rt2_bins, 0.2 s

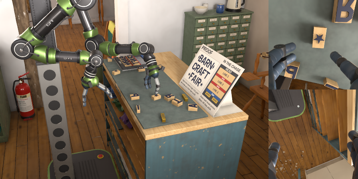R 108 -226 96, 27 -3 -96, 96 -11 27, 126, tips 0 -75 146, 12 74 147, -12 74 147. L 443 -164 75, 0 0 -100, 23 -97 0, 65, tips 0 42 146, 12 -41 147, -12 -41 147. Base. Camera -92 -1599 876, 25 85 -47, 96 -29 -1

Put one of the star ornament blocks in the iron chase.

0 128 128 128 128 128 128 0 128 128 128 128 128 128 128 128 128 133 127 127 128 128 129 131 128 125 128 128 132 128 128 131 128 128 128 128
